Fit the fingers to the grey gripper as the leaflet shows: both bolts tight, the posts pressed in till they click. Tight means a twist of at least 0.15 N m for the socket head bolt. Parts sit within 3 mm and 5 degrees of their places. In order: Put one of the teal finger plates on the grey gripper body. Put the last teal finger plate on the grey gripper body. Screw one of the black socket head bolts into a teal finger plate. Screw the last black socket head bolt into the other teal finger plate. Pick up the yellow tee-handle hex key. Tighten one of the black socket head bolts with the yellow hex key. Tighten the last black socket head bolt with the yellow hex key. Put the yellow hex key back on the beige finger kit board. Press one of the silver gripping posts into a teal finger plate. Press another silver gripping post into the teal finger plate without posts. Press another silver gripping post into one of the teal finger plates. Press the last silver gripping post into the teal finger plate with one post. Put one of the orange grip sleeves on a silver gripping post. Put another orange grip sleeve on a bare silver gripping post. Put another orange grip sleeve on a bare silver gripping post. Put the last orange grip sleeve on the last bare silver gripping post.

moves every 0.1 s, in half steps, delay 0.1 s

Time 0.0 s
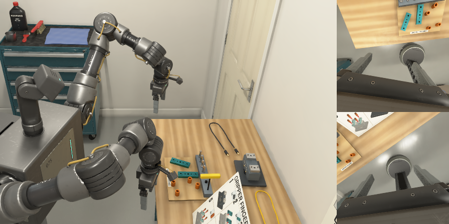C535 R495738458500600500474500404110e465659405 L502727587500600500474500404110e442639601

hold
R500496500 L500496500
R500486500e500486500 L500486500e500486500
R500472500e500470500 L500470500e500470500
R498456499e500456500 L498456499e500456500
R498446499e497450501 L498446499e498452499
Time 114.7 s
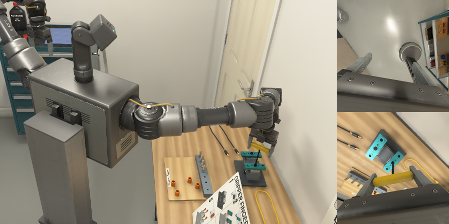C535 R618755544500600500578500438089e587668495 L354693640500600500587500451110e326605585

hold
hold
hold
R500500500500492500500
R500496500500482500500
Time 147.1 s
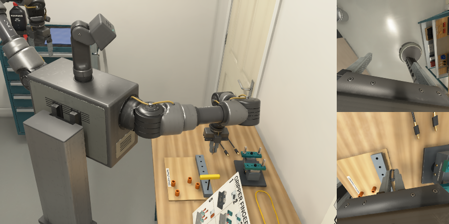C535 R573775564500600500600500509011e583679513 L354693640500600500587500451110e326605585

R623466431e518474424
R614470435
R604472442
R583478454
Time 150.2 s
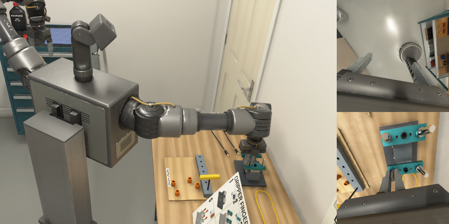C535 R609774543500600500600500508011e587677494 L354693640500600500587500451110e326605585

hold
hold
hold
R498498500
R500488500
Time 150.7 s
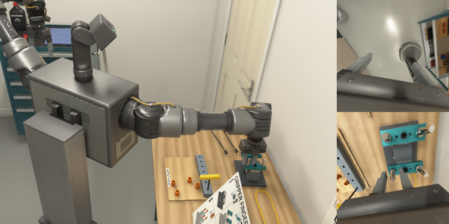C535 R609773543500600500600500508034e587677494 L354693640500600500587500451110e326605585

R500476500e499480496
R500462500
R499456498
R490454498
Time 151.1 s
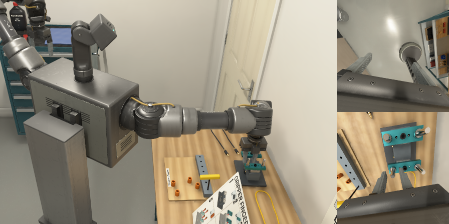C535 R609769543500600500600500509034e587674493 L354693640500600500587500451110e326605585

R478458497
R447476489
R416500482
R388524478
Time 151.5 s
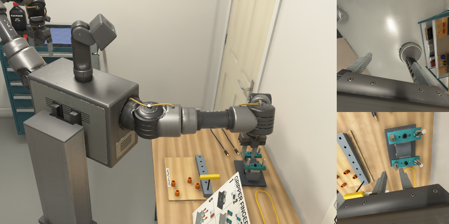C535 R604762543500600500600500508034e588670489 L354693640500600500587500451110e326605585

R370538475
R360546473e501518494
R358546475
R360546475
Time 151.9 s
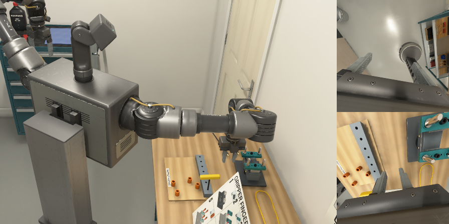C535 R580768538501600500600499508034e588674484 L354693640500600500587500451110e326605585

R358546475
R360546473
R362544474
R370542475
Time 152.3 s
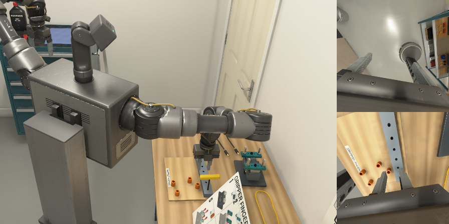C535 R552777533501600500600499508034e587681493 L354693640500600500587500451110e326605585

R380538478e468554601
R403530483e466546591
R429522487e469538571
R455514491e477528546
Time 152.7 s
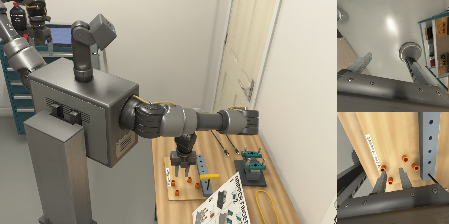C535 R529784529500600500600500508034e582691512 L354693640500600500587500451110e326605585

R475508494e485516527
R490502498e493506511
R497502497e500502502
hold
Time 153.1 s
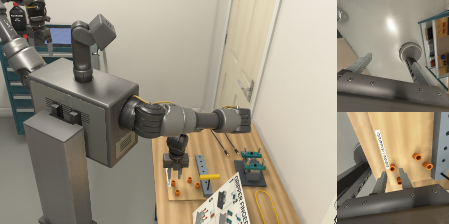C535 R523786528500600500600500508034e578695518 L354693640500600500587500451110e326605585

hold
hold
R500512500
R502526500
R502538500
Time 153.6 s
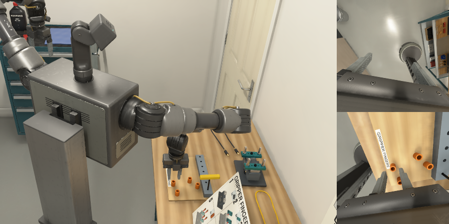C535 R522787528500600500600500508034e578695518 L354693640500600500587500451110e326605585

R502542500
R500534500
R500522500
hold
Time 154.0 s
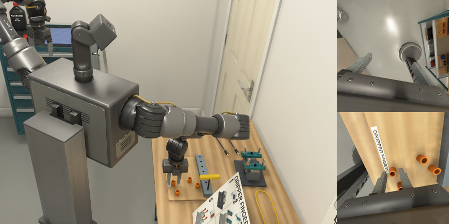C535 R523795528500600499600500508034e578701516 L354693640500600500587500451110e326605585

hold
hold
R500500500502500500466
hold
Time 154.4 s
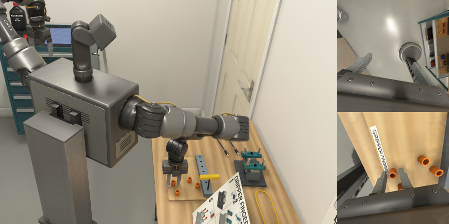C535 R523796528500600500600500508034e577702515 L354693640500600500587500451110e326605585

hold
hold
R500498500
R500486500
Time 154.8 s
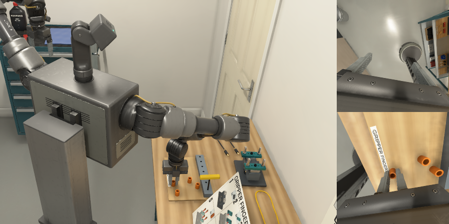C535 R523796528500600500600500508018e578702515 L354693640500600500587500451110e326605585

R504472501
R519450507
R540434514
R570430525
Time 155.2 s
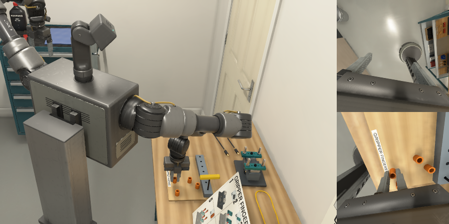C535 R525789529500600501600500508018e579698515 L354693640500600500587500451110e326605585

R595440533498500500500e537420433
R616450540e530426425
R623460544
R627464547
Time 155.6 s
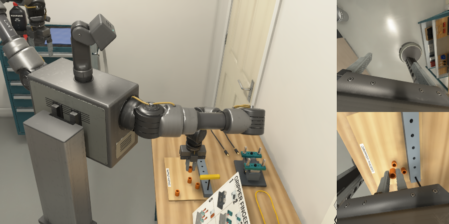C535 R544777536500600500600500509018e585683503 L354693640500600500587500451110e326605585

R625466546
R625466546
R625466544
R625466544
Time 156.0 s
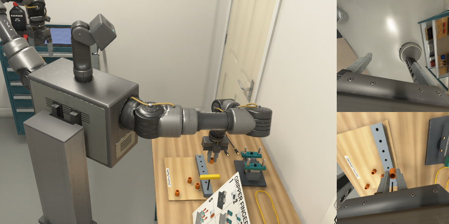C535 R569771544499600500600501509018e587676494 L354693640500600500587500451110e326605585

R625468544e497478520
R625466546e496478534
R623466546e493480548
R623466546e487482565
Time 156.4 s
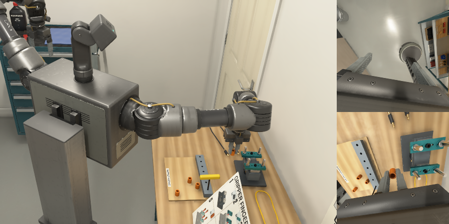C535 R593764553499600500600501509018e587672496 L354693640500600500587500451110e326605585

R621468545e481486582
R614474541e475496595
R600482536e462506606
R577496529e459516603
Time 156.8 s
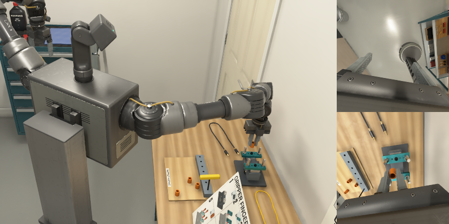C535 R617758561499600500600501508018e583669511 L354692640500600500587500451110e326605585

R555506521e457534593
R530510513
R513512505
R504510501
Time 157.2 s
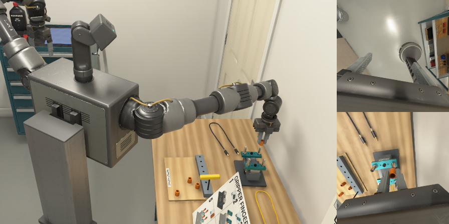C535 R626759565500600500600500509018e576674529 L354693640500600500587500451110e326605585

hold
R500502500
hold
hold
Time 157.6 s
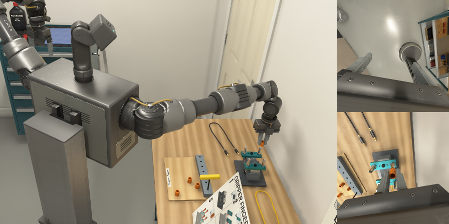C535 R627760564500600500600500508018e575676531 L354692640500600500587500451110e326605585

R500510502
R500520502
R500528500
R502528499
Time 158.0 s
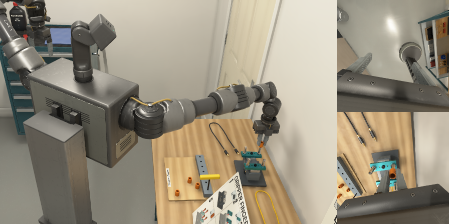C535 R627762565500600500600500509018e574678532 L354693640500600500587500451110e326605585

R500528498
R500526500
R500528500
R500528502
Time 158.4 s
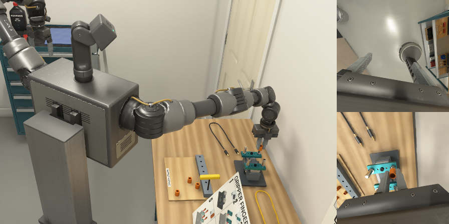C535 R627768565500600500600500508018e573682533 L354693640500600500587500451110e326605585

R500522500
R500516500
hold
R500504500
